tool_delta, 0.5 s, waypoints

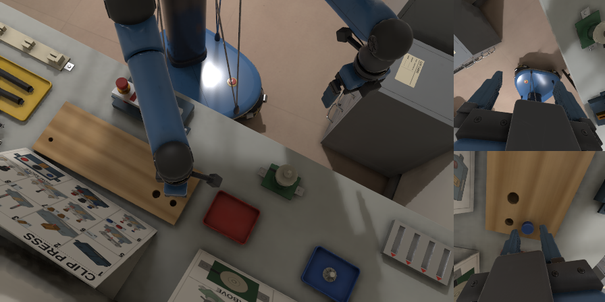R -57 948 215, 0 100 1, 4 -1 100, 38. L 338 808 408, 0 100 0, -93 0 -36, 94. Base. Camera 1011, 6 95 31, 100 -7 0

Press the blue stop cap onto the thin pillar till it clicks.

R498496506501499500500 L499500500 B500500500
